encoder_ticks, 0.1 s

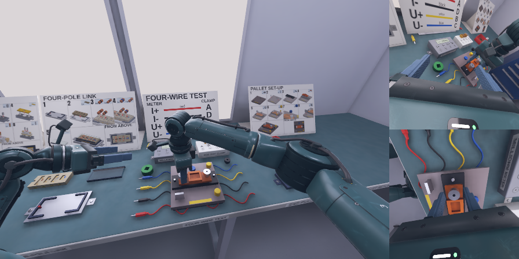R joints 84 -7 -84 69 82 -94 140, 448 117 65, 1 0 -100, 90 44 1, 44. L joints -10 43 34 130 -94 69 -5, 415 311 165, 72 -56 -40, -48 -83 28, 110. Torso joints 247. Base. Camera 118 15 458, 85 14 -51, 17 -99 0
3005,1963,1095,2833,2977,977,3639,44,1935,2539,2439,3527,983,2835,1993,110,247,0,0,2048

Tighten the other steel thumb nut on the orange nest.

3006,1963,1096,2833,2978,976,3641,44,1935,2539,2439,3527,983,2835,1992,110,247,0,0,2048
